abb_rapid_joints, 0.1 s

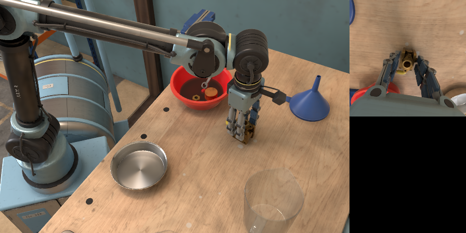R joints -71 14 104 -1 89 -146, 478 615 934, 0 1 -100, 59 -81 -1, 49. Camera 1053 351 1701, -65 9 -76, 22 97 -7
MoveAbsJ [-70.5,14.3,104.4,-0.5,89.4,-145.8], vmax, fine, tool0;
g_MoveTo 49.4;

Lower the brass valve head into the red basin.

MoveAbsJ [-70.6,14.3,104.0,-0.5,89.4,-145.7], vmax, fine, tool0;
g_MoveTo 55.6;
